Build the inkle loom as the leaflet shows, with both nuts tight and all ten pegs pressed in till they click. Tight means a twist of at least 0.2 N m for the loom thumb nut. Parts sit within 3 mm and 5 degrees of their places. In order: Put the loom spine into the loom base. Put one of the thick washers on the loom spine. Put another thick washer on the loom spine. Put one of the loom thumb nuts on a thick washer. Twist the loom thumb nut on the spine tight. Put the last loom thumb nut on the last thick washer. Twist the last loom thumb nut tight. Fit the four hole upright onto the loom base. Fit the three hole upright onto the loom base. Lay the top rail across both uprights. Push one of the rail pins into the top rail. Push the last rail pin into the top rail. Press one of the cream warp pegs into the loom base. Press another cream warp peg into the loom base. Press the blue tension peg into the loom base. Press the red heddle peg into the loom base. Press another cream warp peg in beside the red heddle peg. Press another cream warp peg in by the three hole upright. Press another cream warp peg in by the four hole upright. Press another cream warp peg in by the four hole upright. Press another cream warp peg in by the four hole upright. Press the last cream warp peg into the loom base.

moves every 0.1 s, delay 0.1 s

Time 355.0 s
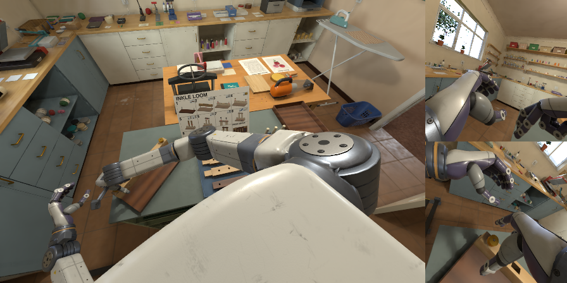C555 R392664298496600498403497524096t515488623i523601626m507606626r490540566l479539560e496601319 L364651293511531594579555473046t515484624i520423625m504423625r487422621l472420609e441633195

Rt500512502i500491500m500488500
Rt500513501
Rt499510499m500489499
Rt499509500i501494499m500489500
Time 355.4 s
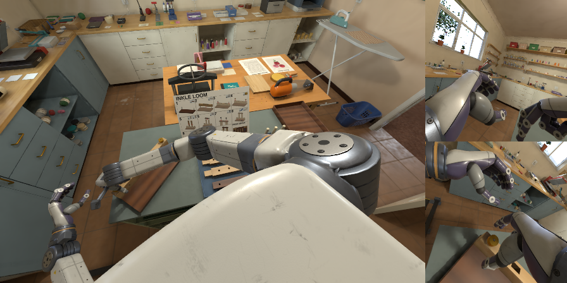C555 R392664298496600498403497524080t516499625i523592627m507596626r490540566l479539560e496601319 L364651293511531594579555473046t515484624i520423625m504423625r487422621l472420609e441633195

Rt500511500i501491500m500488500
Rt500513500i500490500m500488500
Ri500490500m500488500
Rt500509500i500489500m500493500
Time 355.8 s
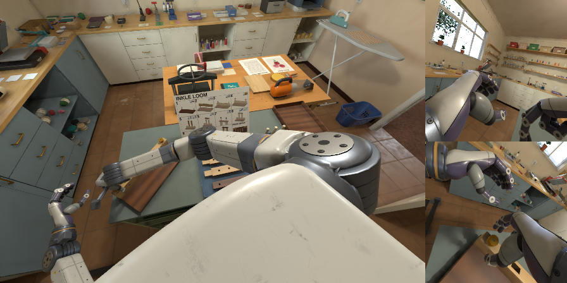C555 R392664298496600498403497524056t515512625i524584626m506583626r490540566l479539560e496601319 L364651293511531594579555473046t515484624i520423625m504423625r487422621l472420609e441633195

Rt500502500i500495500m500495500
Rt500502500i500494500m500496500
Ri500497499m500498499
Rt501508499i500494499m500496499r500500498l500500499
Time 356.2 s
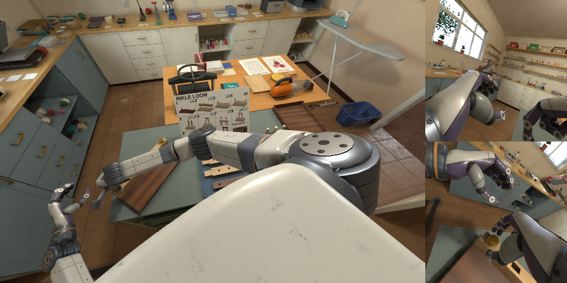C555 R392664298496600498403497524041t515519625i524575626m506574626r490540566l479539560e496601319 L364651293511531594579555473046t515484624i520423625m504423625r487422621l472420609e441633195

Rt500503500i500498500m500498500r500500499
R500499500t500507499i499496500m500496500r500500498l500500498
R500495499501500498500t500498500i500502500m500501500r500500501l500500501
R500490497502500496500m500502500
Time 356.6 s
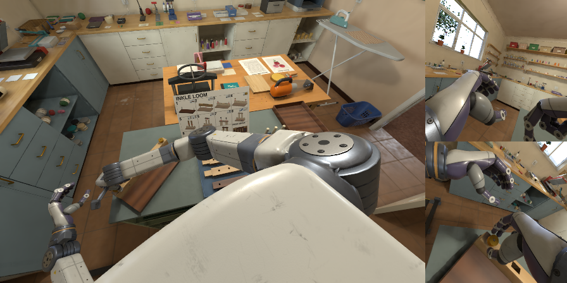C555 R392664298496600498403497524032t515524624i524570625m506571625r490540565l479539559e496601319 L364651293511531594579555473046t515484624i520423625m504423625r487422621l472420609e441633195

hold
hold
hold
R500501500
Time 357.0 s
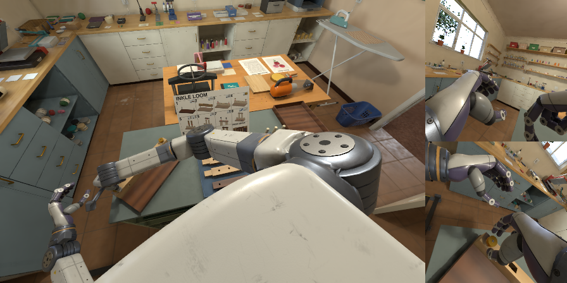C555 R392662298500600500403500524035t515522624i524572625m506572625r490540566l479539560e494600319 L364651293511531594579555473046t515484624i520423625m504423625r487422621l472420609e441633196

R500504500
R500506499
R500505499
R500503499
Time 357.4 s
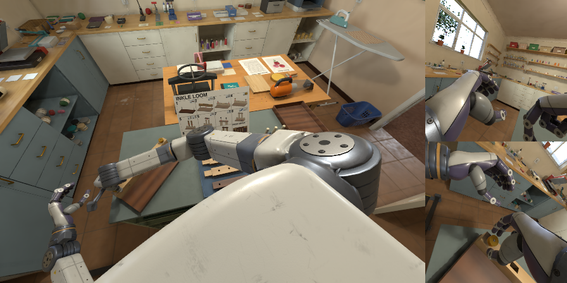C555 R392663297500600500403500524035t515522624i524572625m506572625r490540566l479539560e494600319 L364651293511531594579555473046t515484624i520423625m504423625r487422621l472420609e441633195

hold
hold
hold
Rt500504500i500496500m500495500
hold
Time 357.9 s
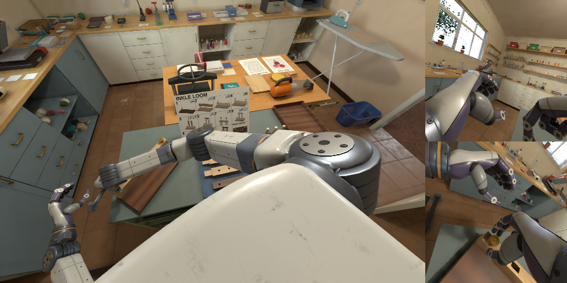C555 R392664297500600500403500524035t515522624i524572625m506572625r490540566l479539560e494600318 L364651293511531594579555473046t515484624i520423625m504423625r487422621l472420609e441633195

Rt500504500i500496500
Rt500503500i500496500m500495500
Rt499503500i500496500m500495500
Rt499503500i500496500m500498500
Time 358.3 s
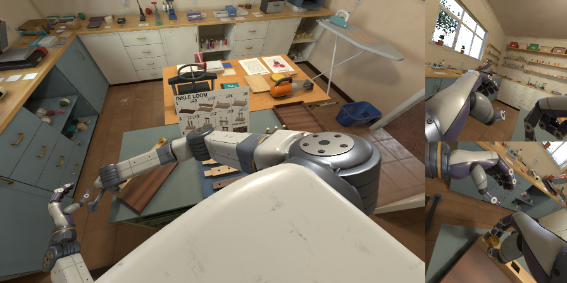C555 R392664297500600500403500524026t516526624i524568625m506567625r490540566l479539560e494600318 L364651293511531594579555473046t515484624i520423625m504423625r487422621l472420609e441633195

Rt500503500i500496500m500501500
Rt500503500i500501500
Rt500501500
Rt501510498i499494499m500493498r500500499l500500499
Rt502520493i498487496m499487495r500500497l500500497
Rt502521492l501500497
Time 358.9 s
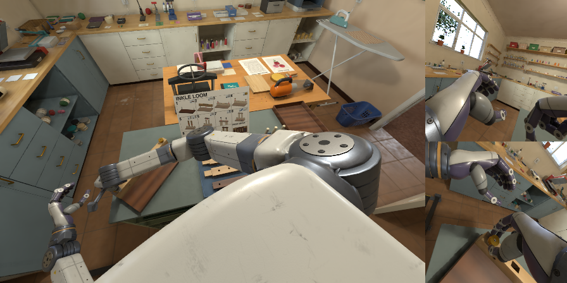C555 R392664297500600500403500524020t515531624i524565626m507566625r490540566l479539559e494600318 L364651293511531594579555473046t515484624i520423625m504423625r487422621l472420609e440633195

Rt502519493m499490496r500500497
Rt503520493m500490496r500500497l501501498
Rl500500498
Rt503521493i498488497m500489496r500500497l500500498
Rt503520493i498489497r500500497l500500498
Rl500501498
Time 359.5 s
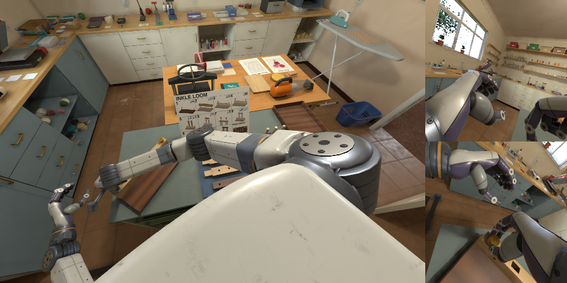C555 R392664297500600500403500524018t514531624i524564625m506565625r490540561l479540555e494600318 L364651293511531594579555473046t515484624i520423625m504423625r487422621l472420609e441633195

R500500501500505500500m500490496r500501497l500501498
R500500501500510500500
R500500501500512500500t503522492i498488496m500489496l500501498
R500500501500512500500t504524491i498487496m500488495r499501499
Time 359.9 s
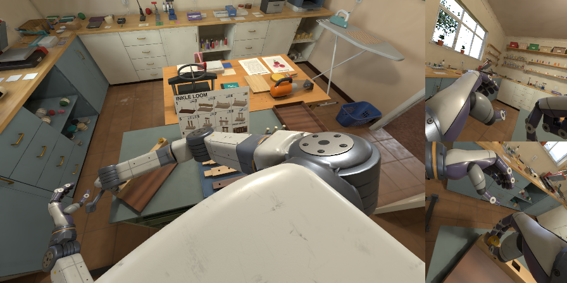C555 R392664297499600500405500530018t514531624i524564625m506565625r490541558l479541553e494601317 L364651293511531594579555473046t515484624i520423625m504423625r487422621l472420609e441633195

R500499501500513500500t506527489i498485495m499486494
R500499502500513500500t507529488m499485494r500501499e494500494
R500500501501513500500r500502499e492496496
R500500502501513499500e491493497
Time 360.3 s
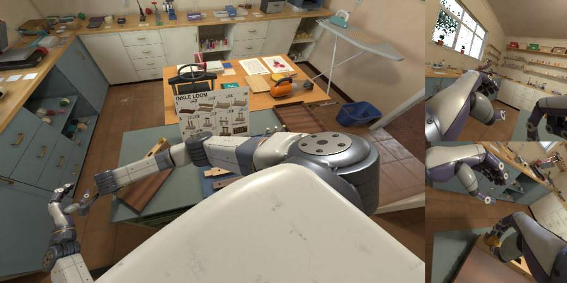C555 R392664297499600499410500544017t512531623i525563625m506565625r490541557l478541551e493603314 L364651293511531594579555473046t515484624i520423625m504423625r487422621l472420609e441633196

R500500501500513499500
R500500501500513500500
R501500501500513500500t511529488
R501500501500513500500
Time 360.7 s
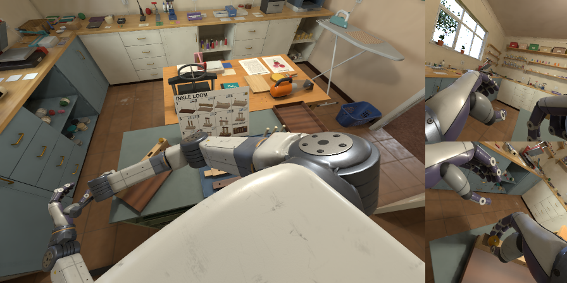C555 R392664297499600500420500560016t510531623i525562625m506564625r490543556l478541551e490601312 L364650293511531594579555473046t515484624i520423625m504423625r487422621l472420609e441633196

R501500501500510499500
R501500501500507499500t513529488i496486495
R501500501500505500500
R501500501500505500500e497497499
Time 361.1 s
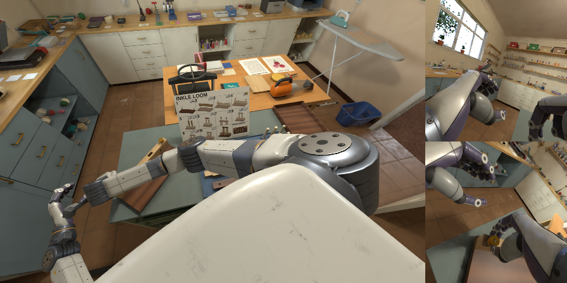C555 R392664297500600500429500571016t510532623i525562625m507565625r490543556l478541551e488602309 L364651293511531594579555473046t515484624i520423625m504423625r487422621l472420609e441633196

R501500501500505500500t514529488
R501500502500505499500
R501500501500505500500
R501500501500504500500
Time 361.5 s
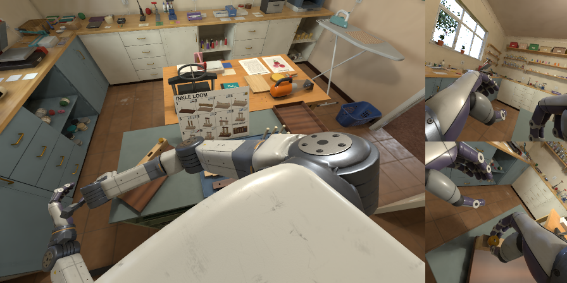C555 R392664297499600500433500574017t511531624i524562625m506564625r490543556l478541551e487601308 L364651293511531594579555473046t515484624i520423625m504423625r487422621l472420609e441633195

R501500501500504500500t514530487
R501500502500505499500
R501500502500505499500
R501500500500499500500t506528488m499485493
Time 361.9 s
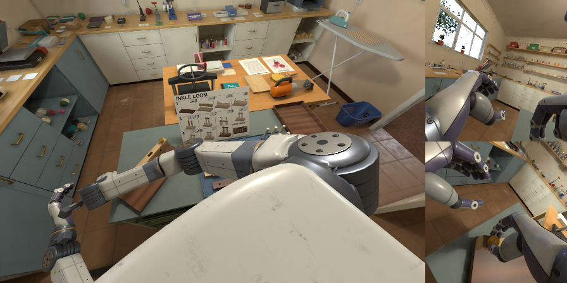C555 R392663297499600500437500577017t515531624i524562625m506565625r490543556l478541551e486601306 L364650293511531594579555473046t515484624i520423625m504423625r487422621l472420609e441633196

Rt503527488
hold
hold
Rt502526489
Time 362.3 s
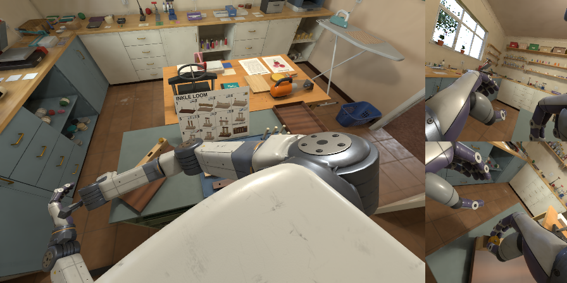C555 R392664297499600500437499577015t520533623i523562625m506564625r490543556l478541551e486602306 L364651293511531594579555473046t515484624i520423625m504423625r487422621l472420609e441633195

hold
Rt501518494i499491497m500490496
Rt500504499i500498499m500497499
Rt500499500i500502500m500501500
Rt500497500i499504500m500503500
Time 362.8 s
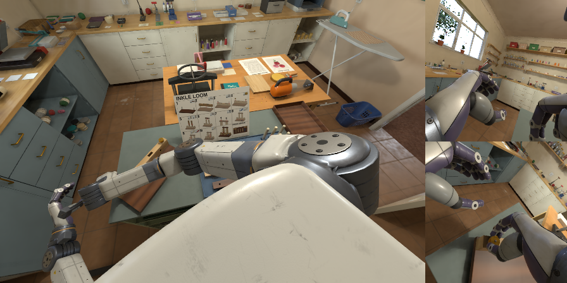C555 R392664297499600500437499577016t520532624i524562625m506565625r490543556l478541551e486602306 L364651293511531594579555473046t515484624i520423625m504423625r487422621l472420609e441633195

Rt500493500i500507500m500506500r500500501l500500501
Rt497485500i500514500m500513500r500498504
R500500500t496487500i500512500m500509500r500499503l501498505
Rt496492500i500507500m500505500r500498506l500499503
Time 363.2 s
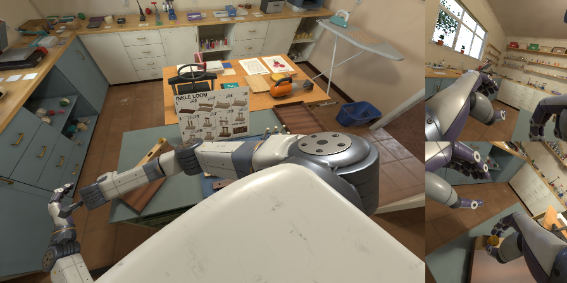C555 R392663297499600500437500578031t519525624i524570625m506572626r490542557l478542552e486602306 L364650293511531594579555473046t515484624i520423625m504423625r487422621l472420609e440633195

Ri500501500r500499505l501497504
Rr500500504l501498503
Rr500500502
Rr500500502l500500502
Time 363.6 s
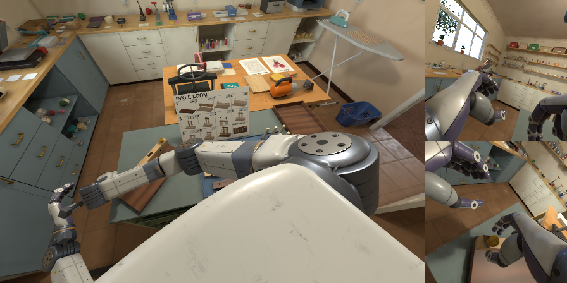C555 R392664297499600500437500577045t516517624i524577625m506577625r490541564l479538557e486602307 L364650293511531594579555473046t515484624i520423625m504423625r487422621l472420609e441633195

hold
Rr500500502
Rl500501501
Rt499502500i500498500m500497500
R500500500500494500500t500504500m500498499
R500500500500485500500t500501500i500499500m500498500
R501501501500472500500t500504500i500498500m500497500
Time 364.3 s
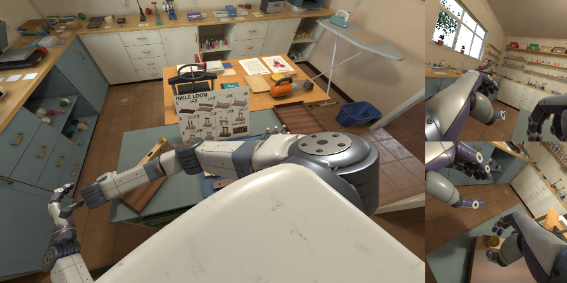C555 R392663297499600500433500574041t515519624i524575625m506575625r490541566l478539559e487602307 L364650293511531594579555473046t515484624i520423625m504423625r487422621l472420609e441633196

R501501501500462500500t500500501i500499500m500499500e516492530
R501501501500462500500t500505500i500497500m500498500r500500499
R501500501500469500500t499500500i500499500m500501500r500499500
R501500500499482500500
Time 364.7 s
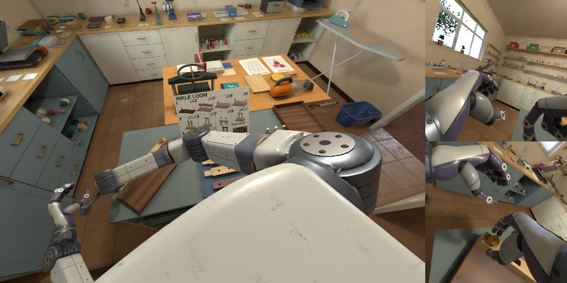C555 R392664297500600500406500535036t515521624i524573625m506573625r490541566l478539559e491599317 L364651293511531594579555473046t515484624i520423625m504423625r487422621l472420609e440633195

R500499500499492500500t500498500m500501500
hold
Rr500501500
hold
Rt500505500i500495500m500495500
hold
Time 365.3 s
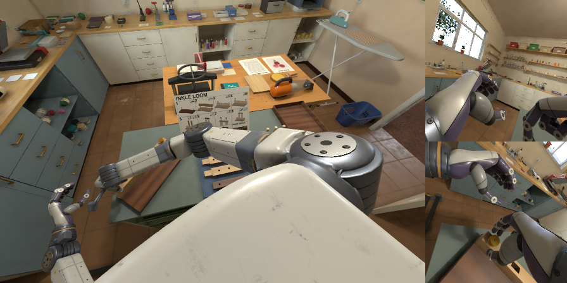C555 R392664297500600499403500524038t515520624i524573625m506574625r490540566l478539559e493598320 L364651293511531594579555473046t515484624i520423625m504423625r487422621l472420609e441633196

Rm500495500
Rt500504500i500495500m500495500
Rt500504500i500495500m500495500
Rt500504500i500495500m500495500
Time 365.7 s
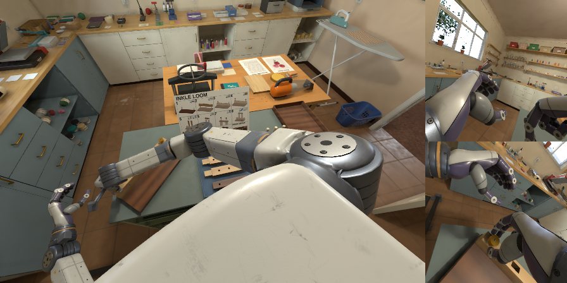C555 R392664297500600499403500524027t515525624i524567625m506568625r490541566l478539559e493598320 L364651293511531594579555473046t515484624i520423625m504423625r487422621l472420609e441633195

Rt500504500i500497500m500500499
Rt500504500i500501500m500501500
Rt500501500i500499500m500498500
Rt501511497i499492498m500492498r500500498l501500499
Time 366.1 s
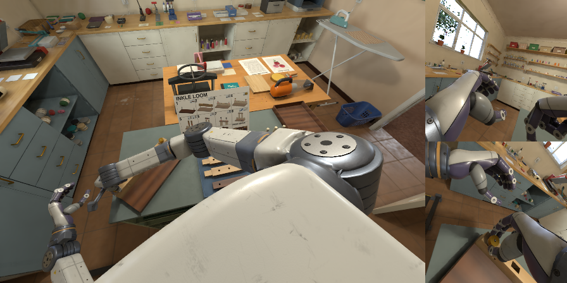C555 R392664297500600499403500524021t515529625i524564626m506567625r490541566l478539559e493598320 L364651293511531594579555473046t515484624i520423625m504423625r487422621l472420609e441633195

Rt502522492i498486496m499486495r500500497l501500497
Rt503529488i497483494m499483492
Rr500500497
Ri497484494m500484493r500500497l500500498
Rt503528488l501500498
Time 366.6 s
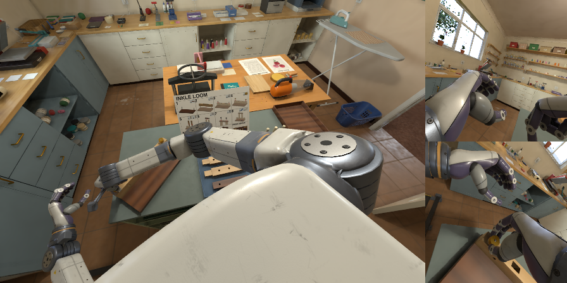C555 R392664297500600499403500524017t515532624i524562625m505565625r490540563l479539557e493598320 L364651293511531594579555473046t515484624i520423625m504423625r487422621l472420609e441633195

Rr500500497l501501498
Rr500500497l500501498
hold
R500500500500504500500r500501497l500500498
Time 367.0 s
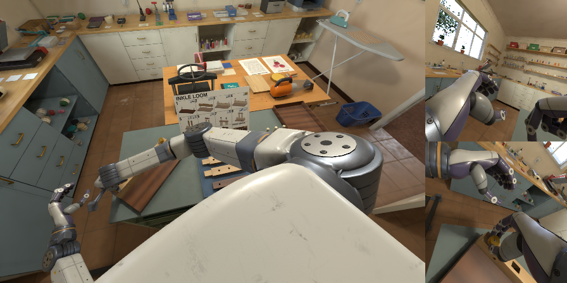C555 R392664297500600499403500524017t515532624i524562625m506565625r491540559l479540554e493598320 L364651293511531594579555473046t515484624i520423625m504423625r487422621l472420609e441633195

R500500500500508500500
R500500500500512500500l500501498
R500500500500513500500
R500500500501513500500m499483493r499501499
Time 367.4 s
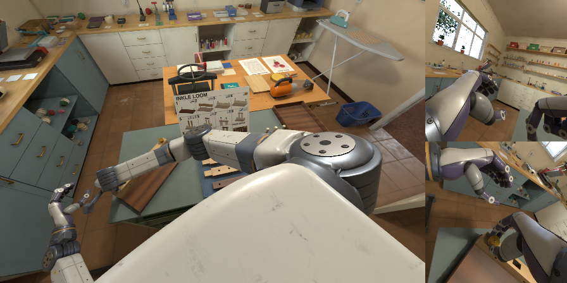C555 R392664297500600499406500535017t513532624i524562625m506565625r491541557l479541552e493599318 L364651293511531594579555473046t515484624i520423625m504423625r487422621l472420609e441633195

R500500501501512500500
R500500501500513500500
R500500502500513500500t508528489r500501499e494500493
R501500502500513499500
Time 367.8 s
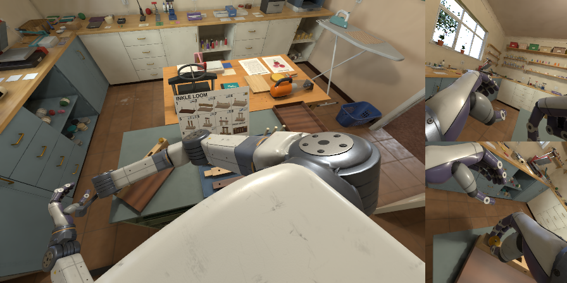C555 R392664297499600500413500549016t511532623i524561625m505565625r490542556l478541551e491601315 L364651293511531594579555473046t515484624i520423625m504423625r487422621l472420609e441633196

R501500502500513499500t511528489i497486495l500501500
R501500502500513500500
R501500502500513500500t513529488
R502500502500511500500
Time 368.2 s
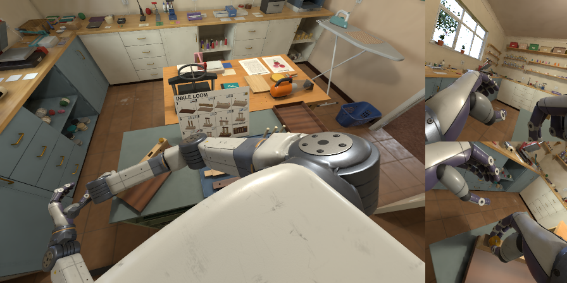C555 R392664297499600499423500564015t509532623i524560625m505565625r490543556l478542551e489601311 L364651293511531594579555473046t515484624i520423625m504423625r487422621l472420609e441633196

R502500502500508499500
R500500500500499500500t515529488m500482492
hold
hold
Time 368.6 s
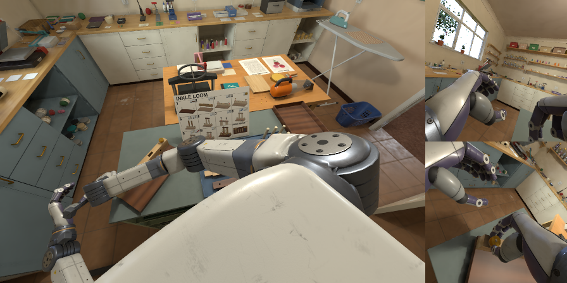C555 R392664297499600499426500568015t509532623i524560625m505565625r490543556l478542551e488602309 L364651293511531594579555473046t515484624i520423625m504423625r487422621l472420609e441633196

hold
Rt516529487
hold
hold
Re496493504
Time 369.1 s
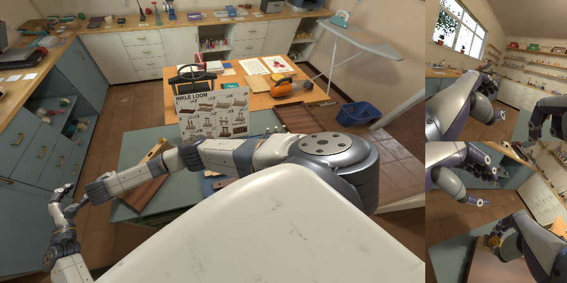C555 R392664297499600499426500567015t510532623i524560625m505565625r490543556l478542551e488602310 L364651293511531594579555473046t515484624i520423625m504423625r487422621l472420609e441633196

Rt517530487i497486494e493485509
Re491480511
Re490479510
R500500500500503500500
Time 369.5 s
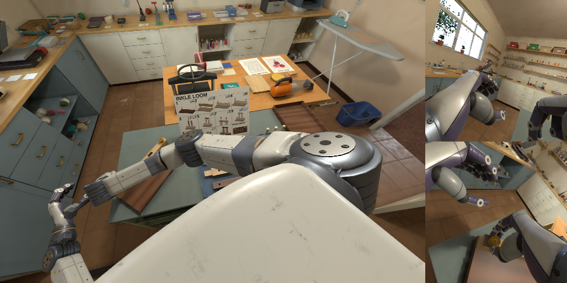C555 R392664297499600499426500567016t511532624i524560625m505565625r490543556l478542551e486597312 L364651293511531594579555473046t515484624i520423625m504423625r487422621l472420609e441633195

R500500500500508500500
R500500500500500500500
hold
Rt516530487i497485494
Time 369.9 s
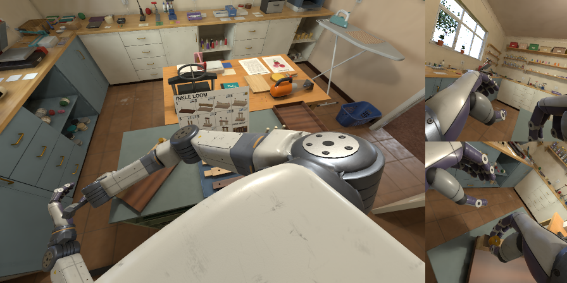C555 R392664297499600500428499569016t512532624i524560625m505565625r490543556l478542551e484594313 L364650293511531594579555473046t515484624i520423625m504423625r487422621l472420609e441633195

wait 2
Rt512527489i496486494m500485493
Rt507513496i498494498m500493497
Rt500499500i500501500m500501500
Rt500497500i500503500m500502500
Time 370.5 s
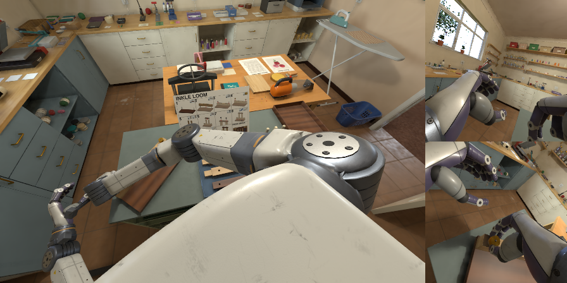C555 R392664297499600500426499567017t513531624i525561625m505565625r490543556l478542551e485594314 L364650293511531594579555473046t515484624i520423625m504423625r487422621l472420609e441633195

Rt501496500i500505500m500504500
Rt502487500i501514500m500512500r500498502l500499501
Rt502482500i501518500m501518499r500498506l501498505
Rt501486500i499516500m501513499r500498505l500498503
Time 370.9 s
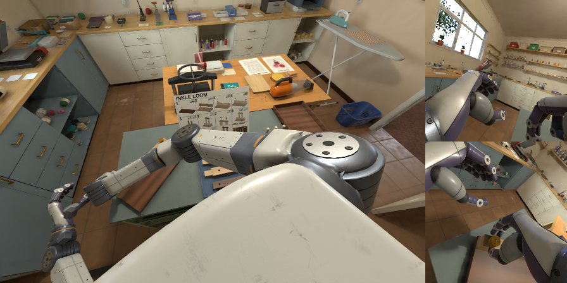C555 R392664297499600499426499568034t514522624i526570625m505573626r490541557l478542552e485594314 L364650293511531594579555473046t515484624i520423625m504423625r487422621l472420609e441633195

Ri498508500m501505499r500501505l501498505
Rt500499500i498502500m500499500r500500505l500500503
hold
R500498500r500499503l500500502
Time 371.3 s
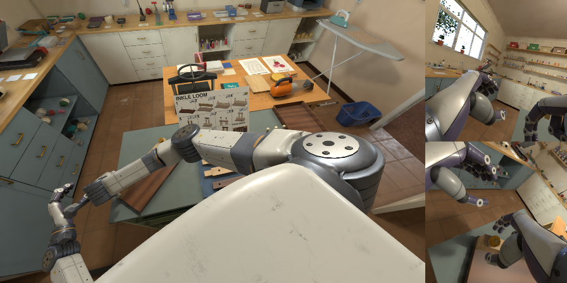C555 R392664297499600500426499568055t515512624i524582625m506582625r490541564l478540557e485594314 L364650293511531594579555473046t515484624i520423625m504423625r487422621l472420609e441633195

R500495499
R500490499e503504500
R501486500l501500501e504504502
R505483502
